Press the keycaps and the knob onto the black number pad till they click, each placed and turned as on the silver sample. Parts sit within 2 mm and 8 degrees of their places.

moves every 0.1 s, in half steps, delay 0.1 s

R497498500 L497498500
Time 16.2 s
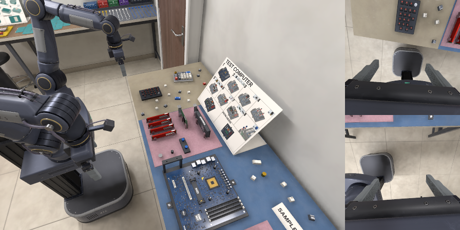C548 R437629321500600500538500407110e360561328 L430636462500600500538500407110e354561473

B502498500
B508492499
B515484498
B523475496
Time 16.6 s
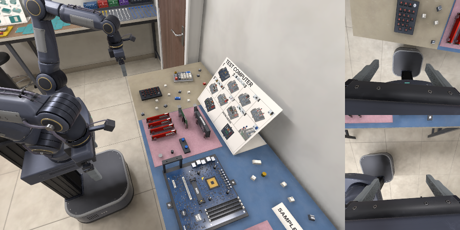C548 R440629320500600500537500407110e364561326 L434636461500600500538500407110e359561471

B530468495
B536462495
B540457494
B544453493
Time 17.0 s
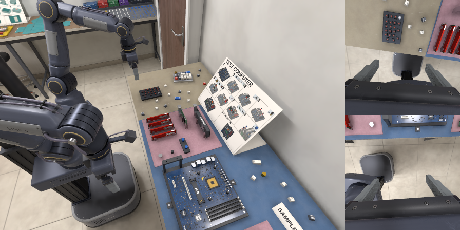C548 R459629309500600500536500407110e382561317 L455636450500600500536500407110e379561462

B546451493
B546451493
B546451493
B545452494
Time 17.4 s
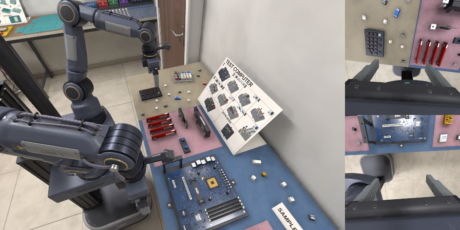C548 R483629295500600500534500406110e406561304 L482636436500600500534500406110e406561449

B541456494
B537461494
B531467495
B525474497
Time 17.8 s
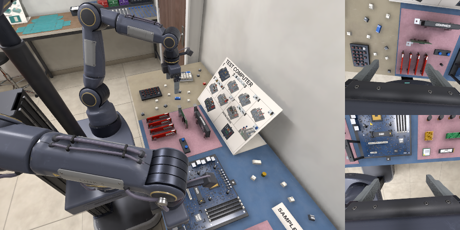C548 R502629282500600500532500405110e425561294 L504636424500600500533500405110e428561438

B516483498
B509491499
R496498502 L496500502
hold
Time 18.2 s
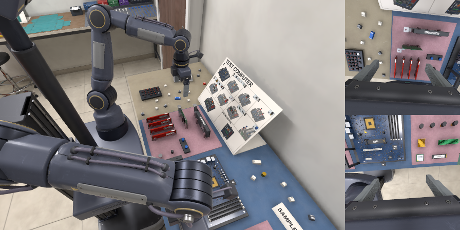C548 R508629279500600500532500405110e431561291 L509636420500600500532500405110e434561435

hold
hold
R515506504501502498460 L496492515
R534514511500506497460 L491480536
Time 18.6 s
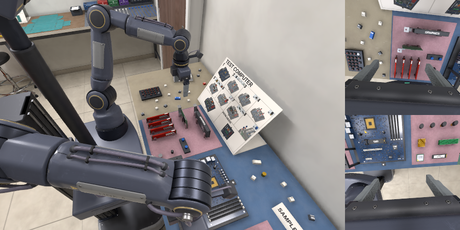C548 R509630280500600500532500405110e432561291 L509636421500600500532500405110e434561435

R567528521501510496460 L485460566
R593540526500514493460 L479446590
R608548530502516491460 L476438607
R611548532502516491460 L475438609
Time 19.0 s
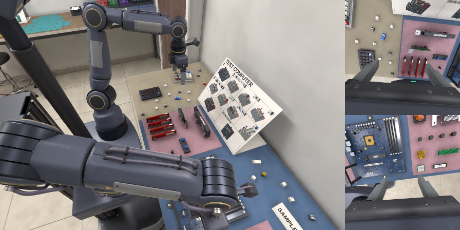C548 R524636284503600501524500403070e443560289 L506627436500600500532500405110e429561438

R613546530503518490460 L475438609
R608546530503518490460 L476440605
R608546530500516490474 L474440603
R610546531500516490500 L474440603
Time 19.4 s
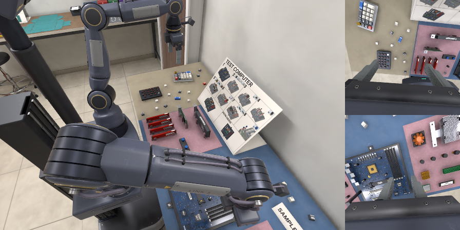C548 R551648291510600501510500401028e471564289 L501613462500600500532500405110e425562441

R611544529500516490500 L478442599
R614546529500518490500 L479448590
R611546529500518490500 L484466561
R613546530500518490500 L489480534
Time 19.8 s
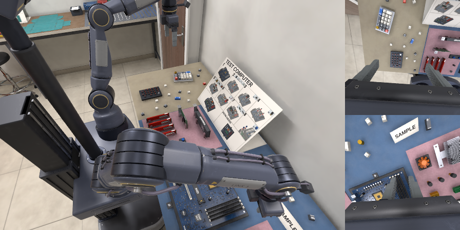C548 R574658298515599500498500400029e492572293 L497603480500600500532500405110e430564444

R612546528498516489500 L494492511
R612546528498516489500
R611544529498516489500 L498498499
R611542529498518489500
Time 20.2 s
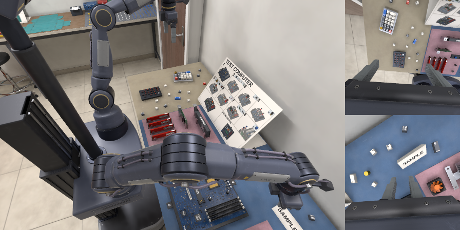C548 R598668304521598497486500401029e511587301 L497602481500600500532500405110e430564445

R603528526497516490500
R595516524499514492500
R565520517500510493500
R534530508499506494500
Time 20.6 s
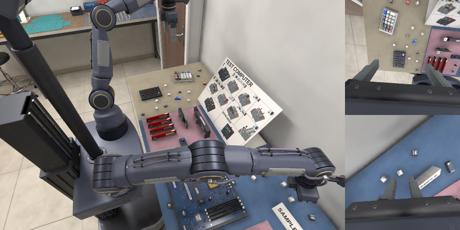C548 R617674309525597494476500403029e524606309 L497602481500600500532500405110e430564445

R513522502
hold
hold
hold
hold
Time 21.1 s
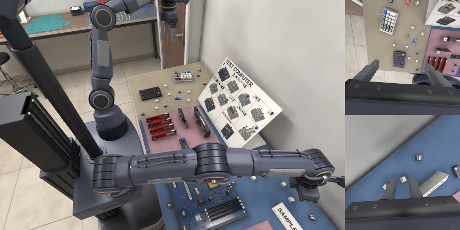C548 R619677309527596493475500403029e526609310 L497602481500600500532500405110e430564445

hold
R496496499 L496498499
hold
hold
hold
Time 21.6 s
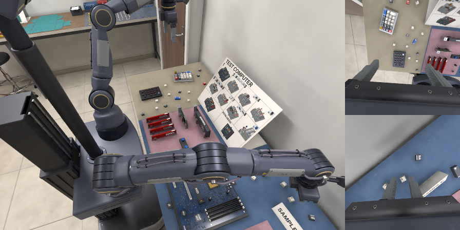C548 R619677309527596493475500403029e525609310 L496601481500600500532500405110e430564444

R496518502500470507500
R496536502500442513500
R496548499502440514500
R496544499501456508500
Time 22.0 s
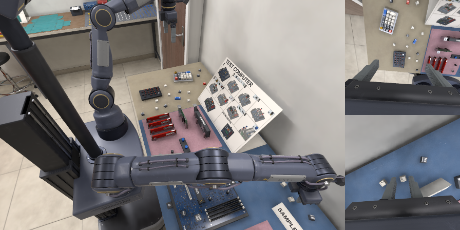C548 R619683309521598501505500400029e528617308 L497601481500600500532500405110e430564444

R496542502501474506500
R497534500
R497524500
hold
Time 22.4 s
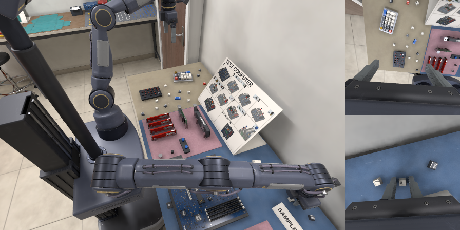C548 R618691309518598503517500401029e530624308 L496601481500600500532500405110e430564444

R497500500
hold
R497500500500500500487
hold
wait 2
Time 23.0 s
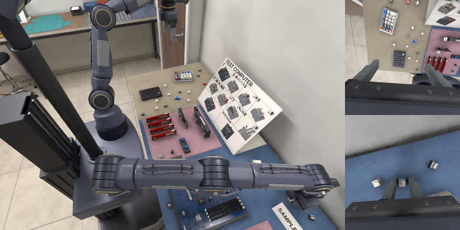C548 R619691310518598503517500401023e530625308 L496601481500600500532500405110e430564444

R497500498
hold
R497496498
R497480498
R496460502
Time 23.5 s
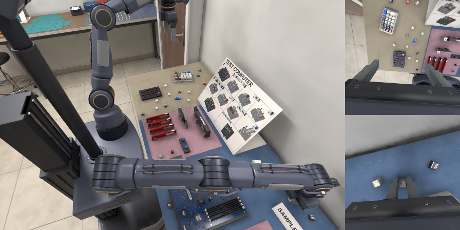C548 R618691310518598503517500401018e530624308 L497601481500600500532500405110e430564444

R485442513500500497500
R469434527
R447424550
R427418573500498500500
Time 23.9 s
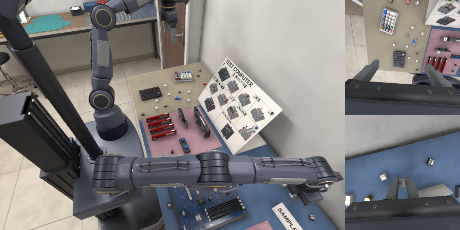C548 R615679313519598503516500401018e524606308 L496601481500600500532500405110e430564444

R414426583
R408438591502496501500
R408466591
R407486593500498503500e452444516
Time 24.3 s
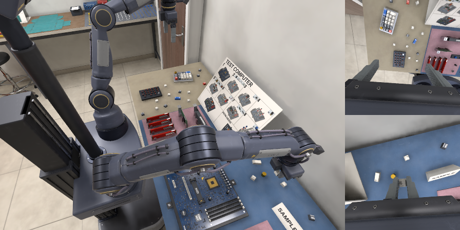C548 R600666329520598503518500402018e514589310 L496601481500600500532500405110e430564444

R405496591499498502500
R407498593
R408498591500496500500
R406500594
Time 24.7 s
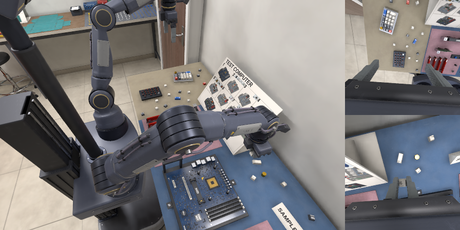C548 R580664349519598503519500402018e504577314 L496601481500600500532500405110e430564444

R407500593502498501500
R408498591500498503500
R408498591500496503500
R408498591500496500500
